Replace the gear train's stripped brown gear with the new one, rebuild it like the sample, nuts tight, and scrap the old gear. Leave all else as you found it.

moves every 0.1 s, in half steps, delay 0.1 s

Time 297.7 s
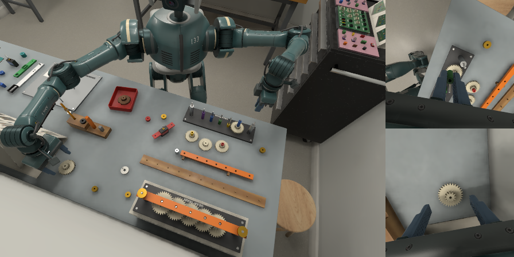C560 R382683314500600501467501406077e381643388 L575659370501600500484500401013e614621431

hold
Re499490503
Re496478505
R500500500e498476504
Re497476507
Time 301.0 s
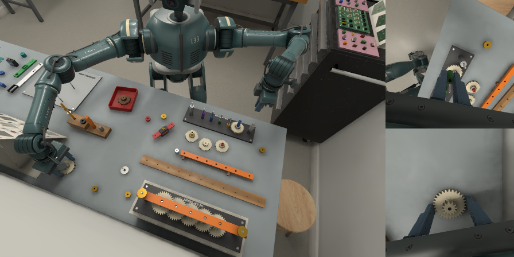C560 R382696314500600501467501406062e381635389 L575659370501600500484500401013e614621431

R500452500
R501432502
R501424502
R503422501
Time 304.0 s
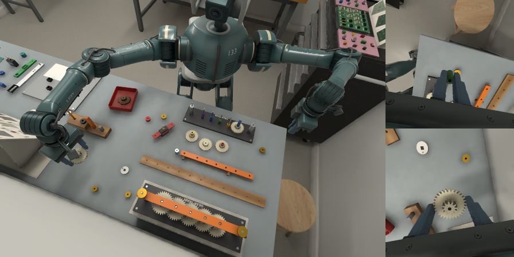C560 R407666315500600501454501411062e420625388 L606659344501600499471500404013e652621399

B504510495
B502505498
hold
hold
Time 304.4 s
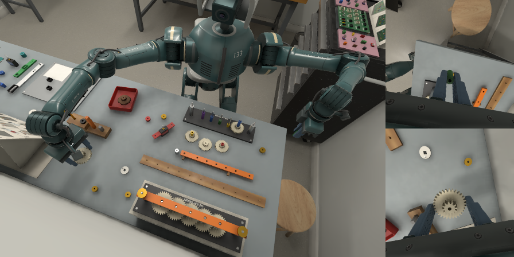C560 R409666315500600501453501412062e424625388 L609659341501600499469500405013e656621395

R528502510500498500500
R559502521
R578498527500496500500
R583496531
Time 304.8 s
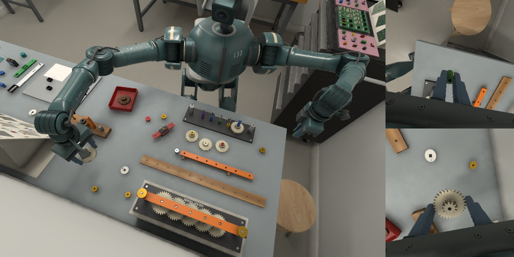C560 R415667317499600501454501411062e421625392 L609659341501600499469500405013e656621395

R587498533502496499500
R587500533501496497500
R590502534501494497500
R591502533e499492506
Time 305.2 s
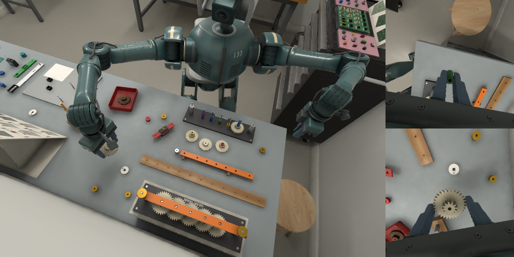C560 R434666324499600501457501410062e417625397 L609659341501600499469500405013e656621395

R590502531500496500500e504488499
R588500531500496500500e507490496
R587502533502496499500e509490492
R587502533502496499500
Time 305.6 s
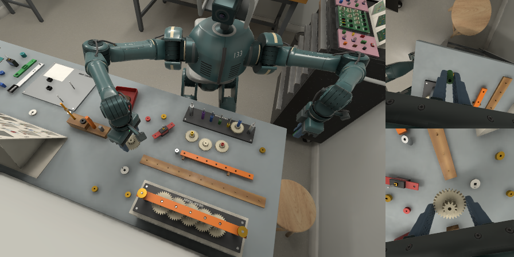C560 R453667331499600501460500409062e417623397 L609659341501600499469500405013e656621395

R587502533500494500500
R586502532
R588502531501496497500
R590502531501494497500
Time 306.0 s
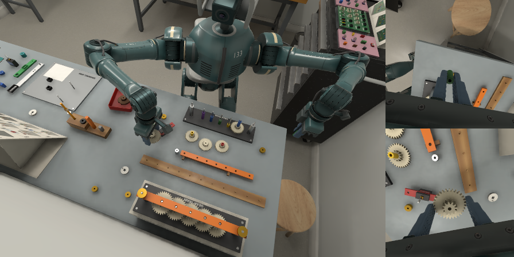C560 R471667338499600501463500407062e421620394 L609659341501600499469500405013e656621395

R588502531e533480471
R586502532500496500500e538476470
R588500531500496500500e544476468
R589500532500496500500e547478466
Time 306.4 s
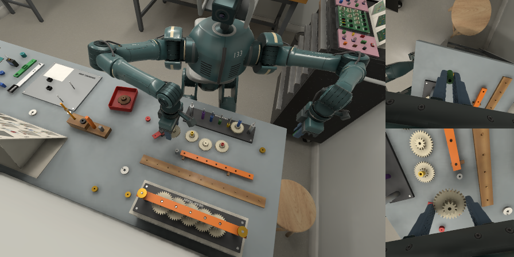C560 R490668345499600501466501406062e428616387 L609659341501600499469500405013e656621395

R589500532500496500500e552480466
R587502533502494499500e556480468
R586502532
R586500532499496498500
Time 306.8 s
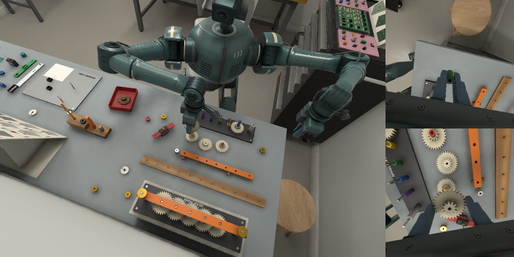C560 R510668352499600501469501405062e439612380 L609659341501600499469500405013e656621395

R586500532499496498500
R588502531500494500500
R587502529
R585504527502496499500
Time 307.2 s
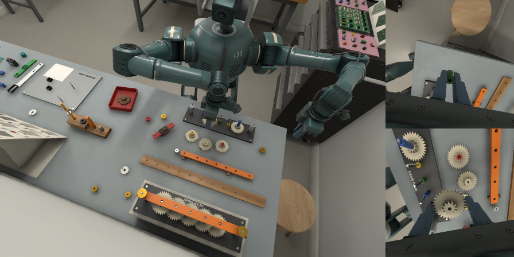C560 R528668359499600501472500404062e454608374 L609659341501600499469500405013e656621395

R584502528501496497500e578488487
R578504527499496498500
R560514522499496498500
R539524515500496500500
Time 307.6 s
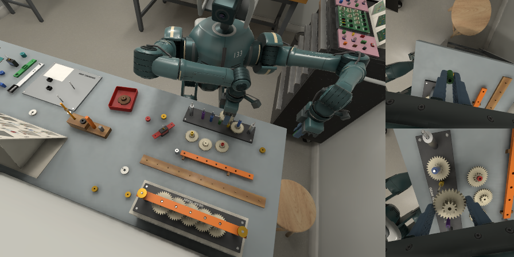C560 R544669364500600501474501403062e471606371 L609659341501600499469500405013e656621395

R519518507
hold
hold
hold
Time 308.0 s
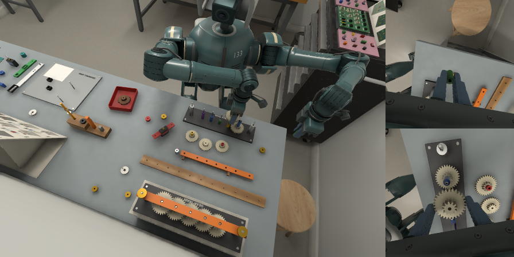C560 R552672367499600501477501403062e477607369 L609659341501600499469500405013e656621395

R498502501
hold
R497504502
R498508501
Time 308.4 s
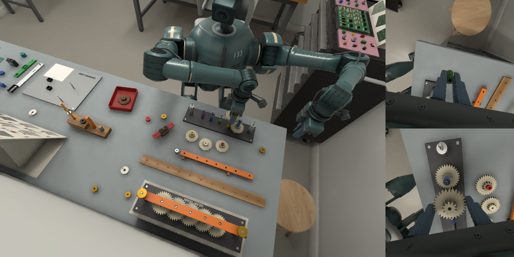C560 R551673367499600501477501403062e476607369 L609659341501600499469500405013e656621395

R500512500
R501512502
R501510502
R500510500
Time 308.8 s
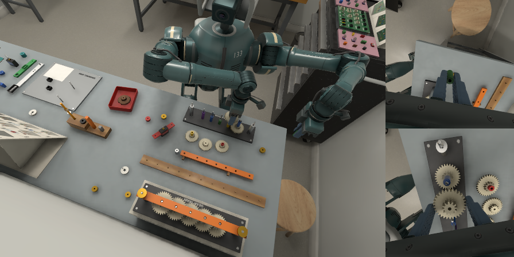C560 R551675368499600501477501403062e476608369 L609659341501600499469500405013e656621395

R500512500
R500512500
R500510500
R500510500
